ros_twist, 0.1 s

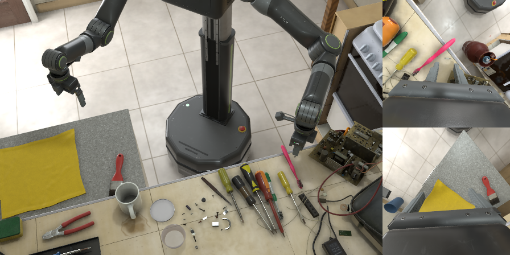R 642 -234 98, 0 0 -100, 0 100 0, 110. L 414 610 61, 0 0 -100, -100 -1 0, 36. Camera 1288 754 1387, -47 -32 -82, -50 86 -5

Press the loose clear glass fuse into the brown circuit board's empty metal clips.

right_twist: {linear: {x: 0.000, y: 0.000, z: 0.000}, angular: {x: 0.00, y: 0.00, z: 0.00}}
right_gripper: {position: 0.110}
left_twist: {linear: {x: 0.005, y: 0.004, z: -0.009}, angular: {x: 0.00, y: 0.00, z: 0.00}}
left_gripper: {position: 0.036}
